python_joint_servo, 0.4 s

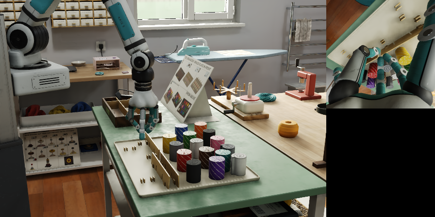R joints 48 32 123 1 25 -31, 345 -317 923, 1 1 -100, 94 -33 0, 12, tips 0 -14 147, 112 -37 129, 8 11 147, -8 11 147, -113 -37 129. Torso joints 780. Base. Camera -382 -1441 1396, 56 78 -28, 81 -59 -1
arm.servo_j([0.846, 0.561, 2.145, 0.025, 0.438, -0.535])
arm.gripper.move(0.012)
arm.move_thumb(0.000, -0.014, 0.147)
arm.move_index(0.112, -0.037, 0.129)
arm.move_middle(0.008, 0.011, 0.147)
arm.move_ring(-0.008, 0.011, 0.147)
arm.move_little(-0.113, -0.037, 0.129)
torso.move(0.780)
base.move(0.000, 0.000, 0.000)

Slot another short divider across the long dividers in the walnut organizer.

arm.servo_j([0.991, 0.665, 1.977, 0.001, 0.507, -0.656])
arm.move_thumb(0.000, -0.015, 0.147)
